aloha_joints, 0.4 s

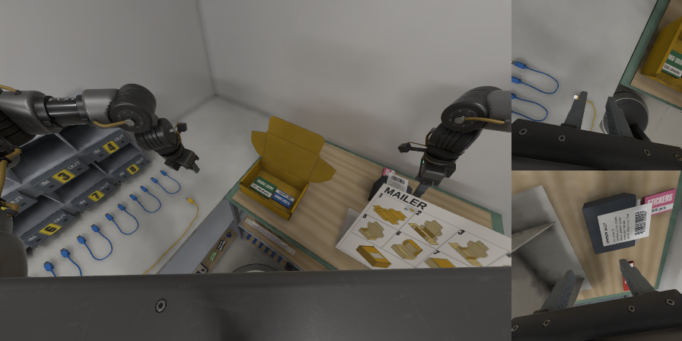R joints 117 61 -142 98 -75 4 68, 413 -573 199, -16 -22 -96, 81 -59 -1, 72. L joints 93 39 -101 118 -73 -12 -38, 500 227 206, 21 -9 -97, -43 -90 0, 32. Torso joints 826. Base. Head -1 54. Camera 123 -1 712, 58 -1 -81, -2 -100 0
[1.630, 0.685, -1.765, 2.061, -1.274, -0.218, -0.659, 0.29, 2.040, 1.057, -2.477, 1.712, -1.316, 0.064, 1.195, 0.66, 0.826, 0.000, 0.000, 0.000, -0.020, 0.951]

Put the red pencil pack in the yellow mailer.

[1.634, 0.685, -1.764, 2.061, -1.277, -0.213, -0.658, 0.29, 1.928, 1.203, -2.395, 1.497, -1.303, -0.008, 0.897, 0.66, 0.824, 0.000, 0.000, 0.000, -0.019, 0.951]
